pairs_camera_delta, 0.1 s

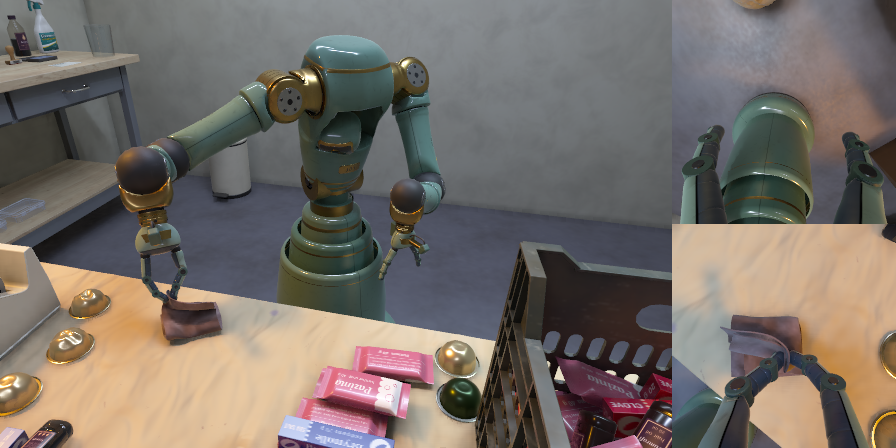R -231 96 599, 20 98 4, -90 20 -39, 0, tips 0 -3 98, 0 7 99. L 137 96 915, -1 88 48, -86 24 -45, 83, tips 0 50 96, 0 -49 97. Camera 1165, 1 -88 -48

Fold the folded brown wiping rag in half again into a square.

R: position x=-1 y=-3 z=+1 rotation rx=-7.1 ry=+1.6 rz=-3.0 thumb thumb_x=+0 thumb_y=+24 thumb_z=-18 index index_x=+0 index_y=-33 index_z=-26 | L: position x=+0 y=+0 z=+0 rotation rx=-0.1 ry=+0.0 rz=+0.0
